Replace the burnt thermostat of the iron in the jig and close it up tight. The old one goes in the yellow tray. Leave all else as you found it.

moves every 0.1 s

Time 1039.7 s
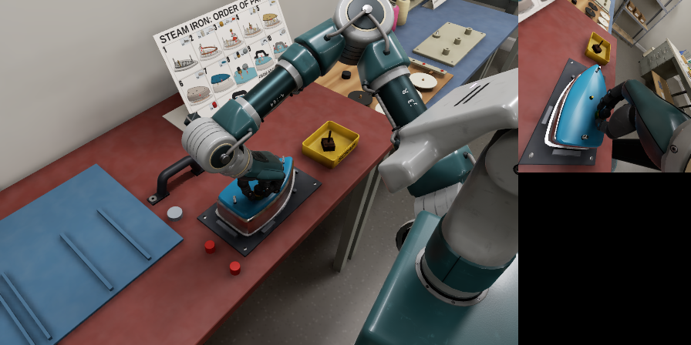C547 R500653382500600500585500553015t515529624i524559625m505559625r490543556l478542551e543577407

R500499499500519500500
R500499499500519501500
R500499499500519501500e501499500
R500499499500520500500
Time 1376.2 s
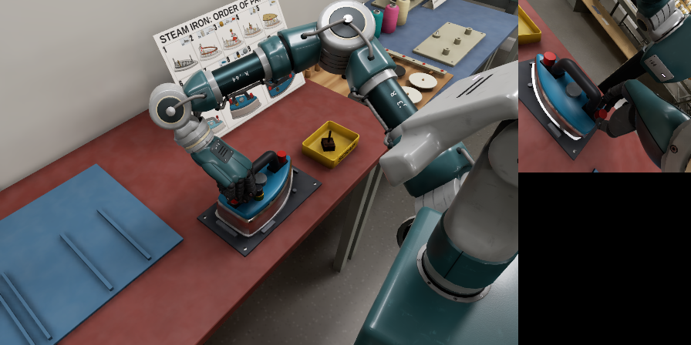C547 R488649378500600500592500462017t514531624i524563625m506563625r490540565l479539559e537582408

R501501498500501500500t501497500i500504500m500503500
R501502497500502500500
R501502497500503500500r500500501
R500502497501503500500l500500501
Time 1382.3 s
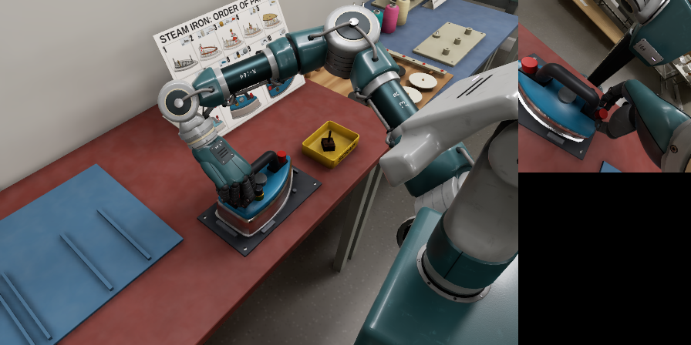C547 R488650378499600500583501444025t515527624i524567626m507567626r490540566l479539559e540586411

R500499499501483499500
R500499499500490499500
R500500499500497500500
hold
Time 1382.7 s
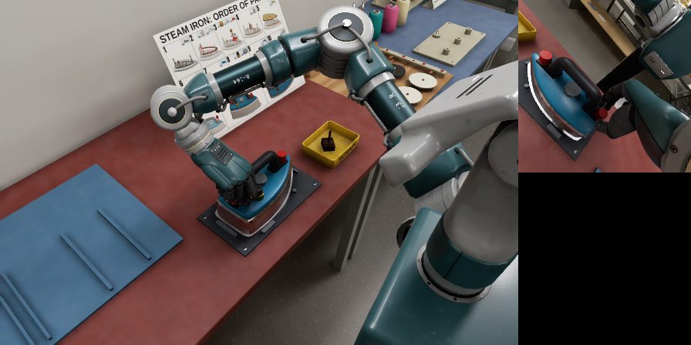C547 R488650378500600500591500458025t515527624i524567626m507567626r490540566l479539559e537585410

hold
Rt500502500i500496500m500496500
Rt500505500i500494500m500494500
Ri500494500m500494500
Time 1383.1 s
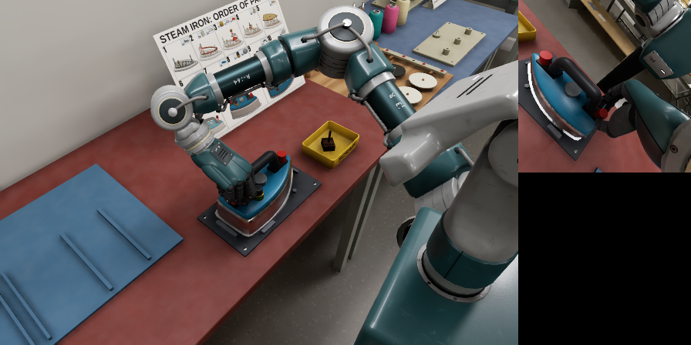C547 R488650378500600501591501458017t515530624i524562626m507562626r490540566l479539559e537585410

Rt500504500i500494500m500494500
Rt500499500i500494500m500499499
Rt500501500i500498500m500498499
Rt500506498i499497498m500496498r500500499
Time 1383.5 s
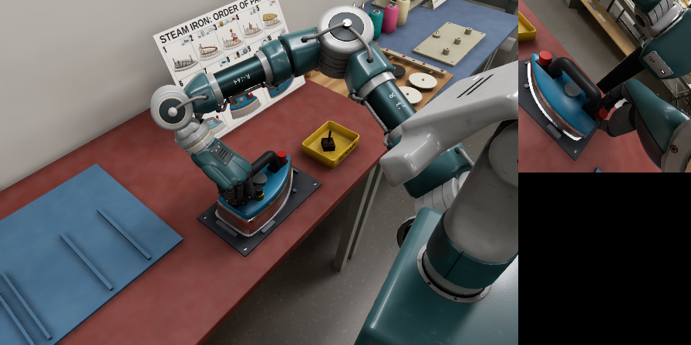C547 R488650378500600500591501458013t515531624i524558626m506560625r490540566l478539560e537585410

Rt501512497i499495498m499493498r500500497l501500497
R501500499500501500500t501512497i499495498
R501500499500507500500t501507498i499497499m500495498r500500497
R501500498500514500500r500500497l501501498
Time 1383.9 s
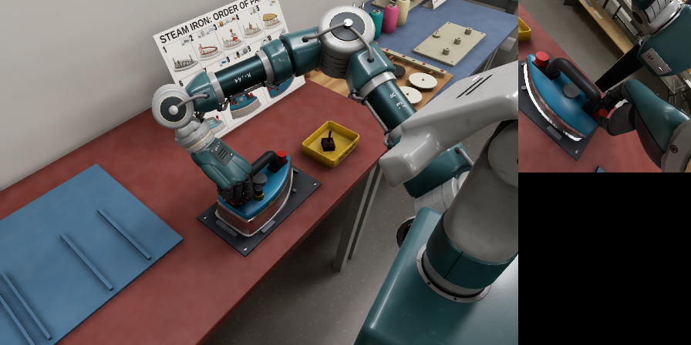C547 R488650378500600500588500452006t515535624i524556625m506557625r490540563l479539557e538585410

R501500498500518500500r500500497l501500498
R500500499500519500500r500500497l500500498
R500500499501519500500t501508498r500500497l500500498
R500500499501519500500t502509498i499497499m500495498l500500498
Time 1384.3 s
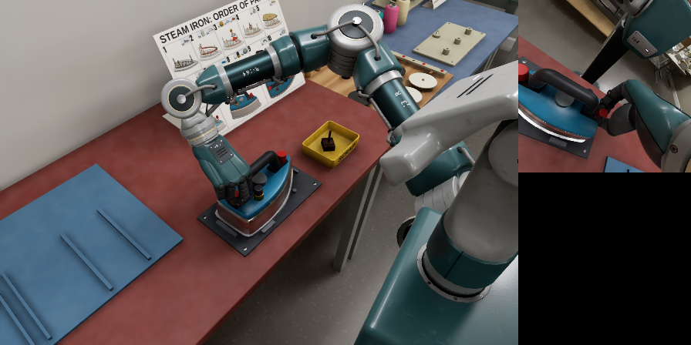C547 R488650378500600501571501429007t515535623i523556625m506558625r490540559l479540554e542586412

R500500498500518500500t502510498i499496499m500494498r500501498l500501498e512498505
R500500498500518501500t502508498r500501498l500501498
R500500498500518501500t502509497
R500500499500519500500t501507498i500498499m499496498r500501499l500501499
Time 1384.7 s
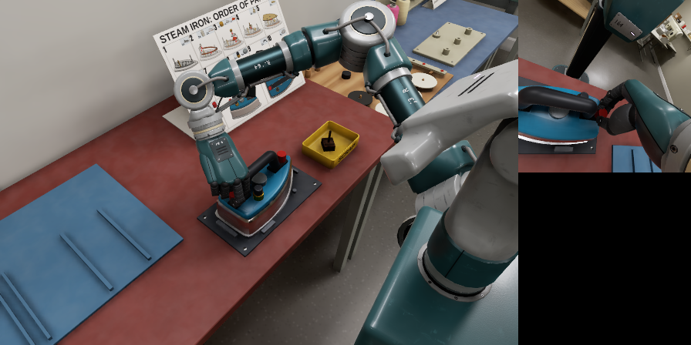C547 R487650378500600501548501413006t515535624i523555625m507558625r490541557l479541552e548585415

R500501498500519500500
R500501498500518500500r499501499
R500500498500518500500i499497499r499501499
R500500498500518500500t502509497m500495498
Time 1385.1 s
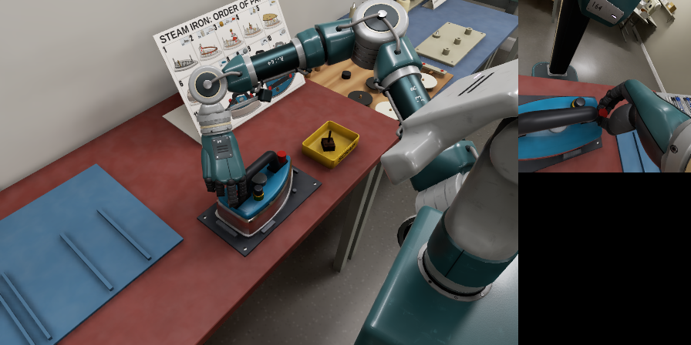C547 R487650378500600501522500402006t515535624i524555625m506557625r490542556l478542551e554585417

R500500498500519500500t502510497i499496499
R500500498500517500500r500501500e515496501
R500500498500510500500t502511497m500495498
hold
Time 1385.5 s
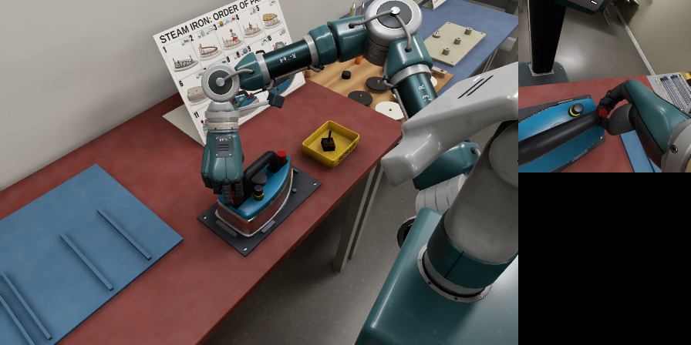C547 R487650378501600500503500400006t515535624i524555625m506557625r490543556l478542551e559584417

hold
Rt501508497i499497499m500496498
Rt500503499i500499499m500499499
Rt500499500i500501500m500501500
Rt500499500m500502500
Rt500498500i500502500m500503500
Rt500498500i500503500m500503500
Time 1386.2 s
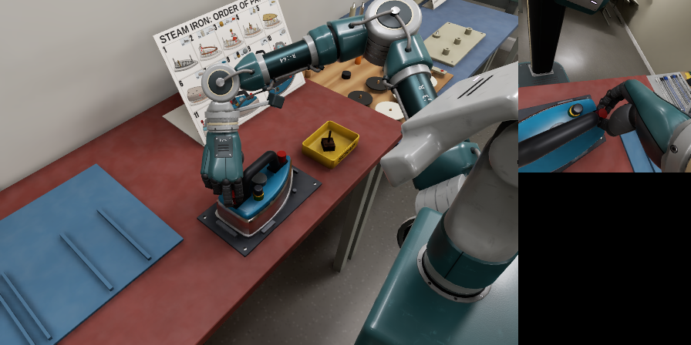C547 R487650377501600500503500400010t515532624i524556625m506558625r490543556l478542551e559584417

Rt500495500i500508500m500506500r500499501l500499501
Rt500494500i500509501m500507501r500500503l500498504
Rt500496500r500498506l500499503
Rt500499500r500499503l501499505
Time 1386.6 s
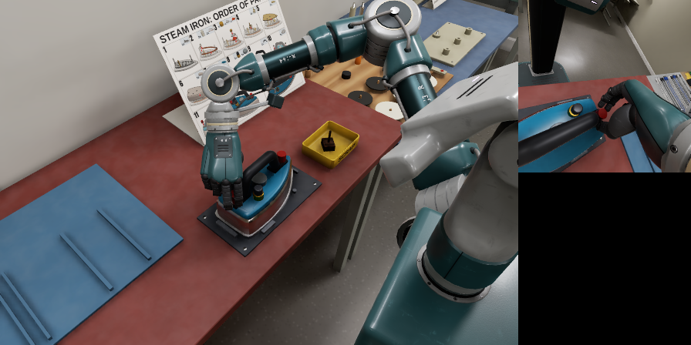C547 R487650377501600500503500400024t515527624i524565625m506566625r490542560l478540554e559584417

Rr500497504
R501500499501493500500r500498503l501499504
R501500499501485501500r500499503l500500502
R500500499500482500500l500500502
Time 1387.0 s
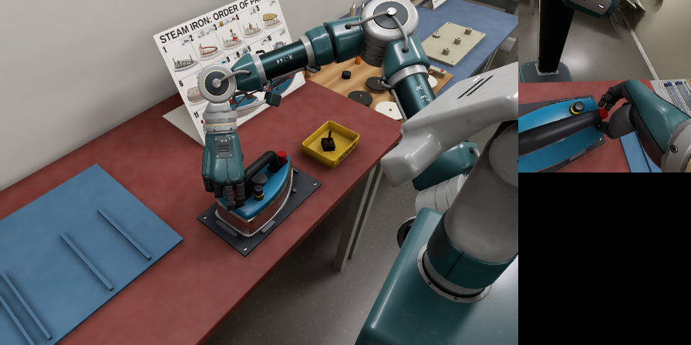C547 R488651378500600501514501401024t515527624i524566626m506566626r490539564l479539559e557584417

R500500499500482500500r500501502
R500500499500482500500
R501499498500482500500
R501499498500481500500
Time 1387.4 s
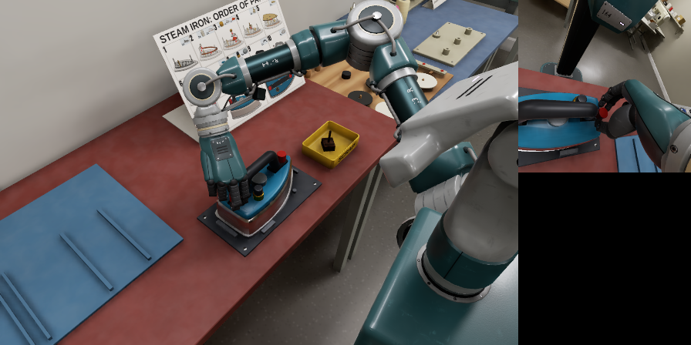C547 R488651378500600500540501408024t515527624i524566626m506566626r490540566l479539560e551585416

R501500498500481500500
R501500499501482500500
R501500499501482500500
R501499499500482500500
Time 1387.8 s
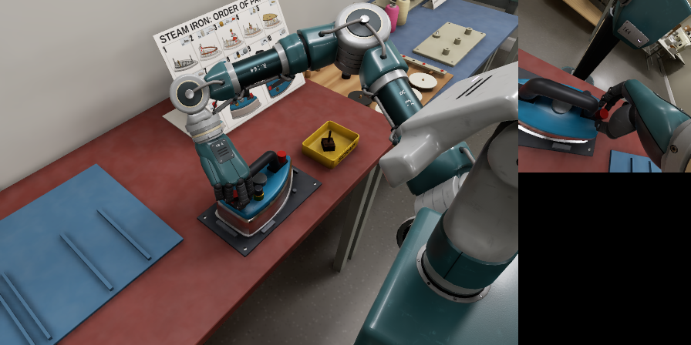C547 R488651378499600501564501423024t515527624i524566626m506566626r490540566l479539560e545586414

R501499499500482500500e487498494
R500500499501482500500
R500500499501482500500
R501500499500482499500
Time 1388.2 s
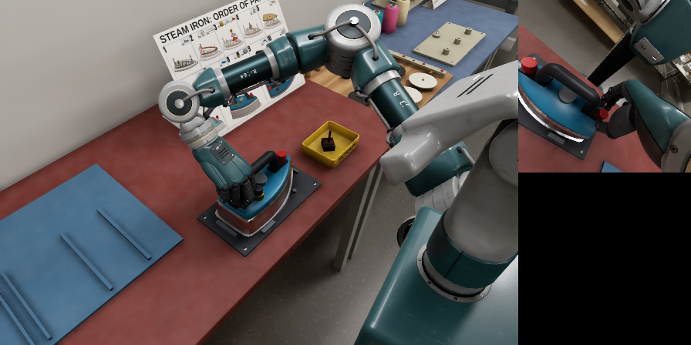C547 R488651378499600501582501443024t515527624i524566626m506566626r490540566l479539560e540585411

R501499498500483500500
R500499498500489500500
hold
hold
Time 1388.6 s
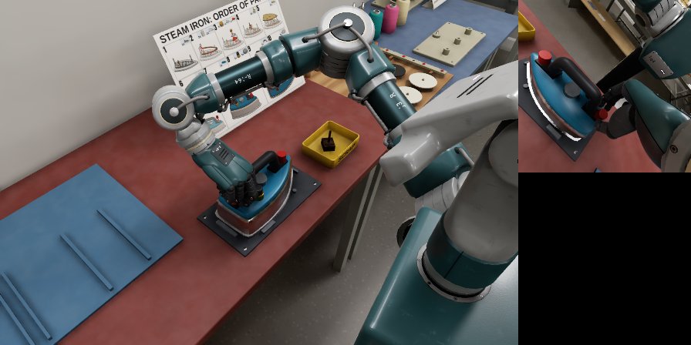C547 R488650378499600500591501458024t515527624i524566626m506566626r490540566l479539560e538585410

Rt500502500i500496500m500497500
Rt500505500i500494500m500494500
Ri500494500
Rt500501500i500494500m500494500
